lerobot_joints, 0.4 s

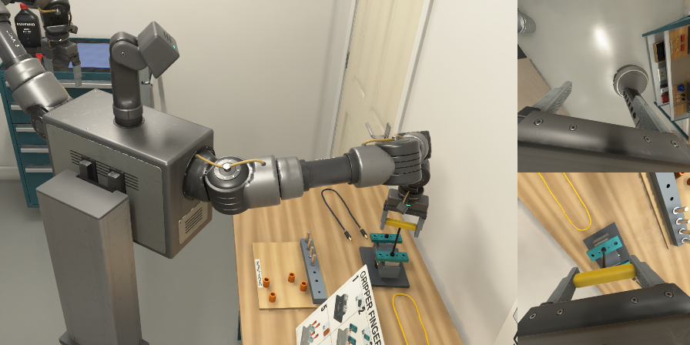R joints 108 56 -131 72 -68 17 -88, 525 -577 205, -1 0 -100, -24 97 0, 89. L joints 1 137 -7 116 -60 38 124, 346 530 445, 0 0 -100, 0 -100 0, 110. Torso joints 926. Base. Camera -740 -729 1201, 74 37 -57, 48 -87 6
{"right_j1.pos": 107.5, "right_j2.pos": 55.7, "right_j3.pos": -130.9, "right_j4.pos": 71.6, "right_j5.pos": -68.2, "right_j6.pos": 17.4, "right_j7.pos": -88.3, "right_grip.pos": 81, "left_j1.pos": 0.6, "left_j2.pos": 136.7, "left_j3.pos": -6.9, "left_j4.pos": 116.3, "left_j5.pos": -60.4, "left_j6.pos": 38.4, "left_j7.pos": 123.6, "left_grip.pos": 100, "t1.pos": 926.3, "forward.pos": 0.0, "left.pos": 0.0, "turn_left.pos": 0.0}

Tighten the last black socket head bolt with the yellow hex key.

{"right_j1.pos": 104.3, "right_j2.pos": 56.0, "right_j3.pos": -127.6, "right_j4.pos": 70.2, "right_j5.pos": -68.4, "right_j6.pos": 16.1, "right_j7.pos": -89.4, "right_grip.pos": 72, "left_j1.pos": 0.2, "left_j2.pos": 136.9, "left_j3.pos": -6.5, "left_j4.pos": 116.3, "left_j5.pos": -60.3, "left_j6.pos": 38.4, "left_j7.pos": 123.9, "left_grip.pos": 100, "t1.pos": 926.6, "forward.pos": 0.0, "left.pos": 0.0, "turn_left.pos": 0.0}
